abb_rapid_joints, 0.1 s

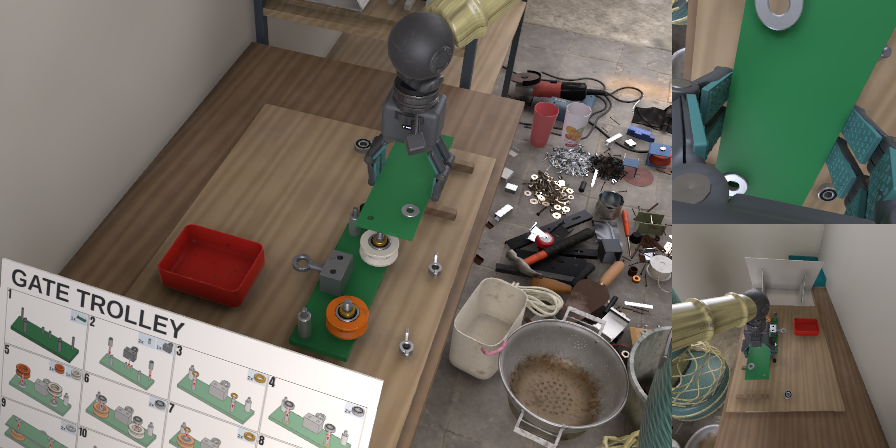R joints 133 36 54 118 -61 -69 -34, 618 -97 101, 0 0 -100, 98 18 0, 84. Torso joints 411. Camera 287 699 875, 35 -61 -72, -86 -50 1
MoveAbsJ [133.4,35.6,54.2,118.1,-61.4,-69.3,-34.4], vmax, fine, tool0;
g_MoveTo 84.5;
Set_torso [411.2];

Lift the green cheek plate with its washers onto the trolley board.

MoveAbsJ [134.3,40.6,51.8,119.7,-63.4,-70.5,-37.1], vmax, fine, tool0;
g_MoveTo 59.7;
